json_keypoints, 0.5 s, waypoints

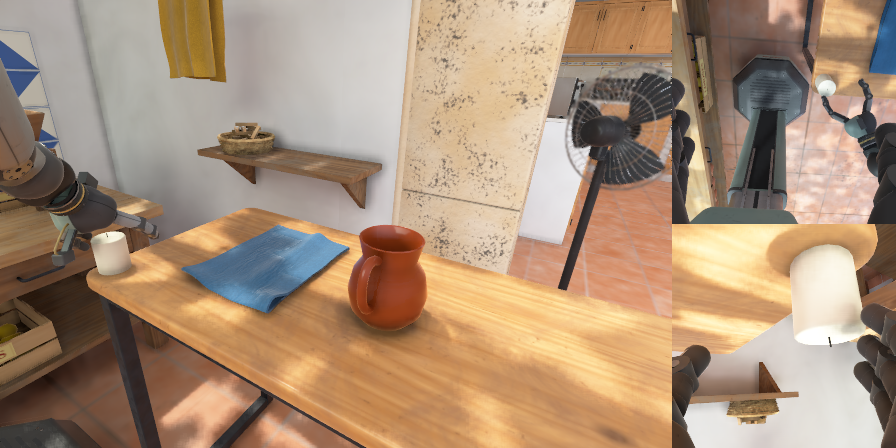R 335 -264 862, 58 40 -71, -57 82 -1, 105, tips 0 -63 146, 23 60 147, 0 60 147, -23 60 147. L 481 -63 1313, 0 0 -100, 0 -100 0, 126, tips 0 76 145, 23 -74 147, 0 -74 147, -23 -74 147. Camera 18 -933 1154, 79 47 -39, 52 -86 2
{"right": {"points": [265.9, -312.0, 947.7, 370.9, -315.5, 862.6, 299.4, -213.2, 861.6], "thumb": [0.0, -63.0, 145.6], "index": [23.0, 59.5, 147.0], "middle": [0.0, 59.5, 147.0], "ring": [-23.0, 59.5, 147.0]}, "left": {"points": [481.7, -63.6, 1432.6, 481.4, -136.4, 1312.5, 481.6, 9.7, 1312.8], "thumb": [0.0, 75.7, 144.9], "index": [23.0, -74.0, 146.6], "middle": [0.0, -74.0, 146.6], "ring": [-23.0, -74.0, 146.6]}}

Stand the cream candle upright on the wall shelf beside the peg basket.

{"right": {"points": [248.6, -299.1, 943.7, 347.9, -294.5, 858.5, 287.9, -208.5, 857.7], "thumb": [0.0, -53.3, 145.5], "index": [23.0, 50.0, 146.8], "middle": [0.0, 49.9, 146.8], "ring": [-23.0, 49.9, 146.8]}, "left": {"points": [482.5, -64.0, 1433.5, 482.3, -136.9, 1313.4, 482.5, 9.2, 1313.6]}}
